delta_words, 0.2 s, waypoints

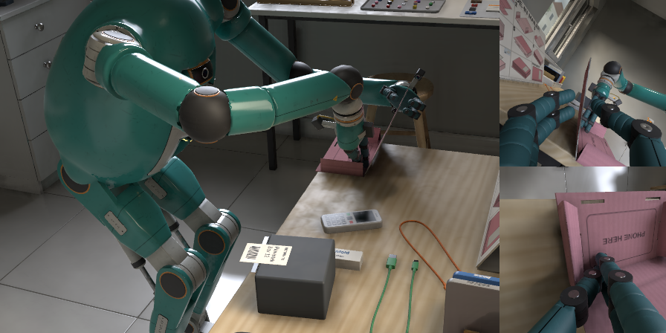R 176 708 1300, 14 94 32, 38 -35 85, 0, tips 0 21 144, 12 25 158, -12 23 157. L 305 643 1472, -20 -31 -93, -81 -48 33, 19, tips 0 19 145, 12 -17 147, -12 -17 147. Base. Camera 725, -4 47 88, 100 8 0

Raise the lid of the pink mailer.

R left 3 down 1 away 5 tipaway 0t500513491i500490499m500487498 L right 0t500501500i500500500m500500500
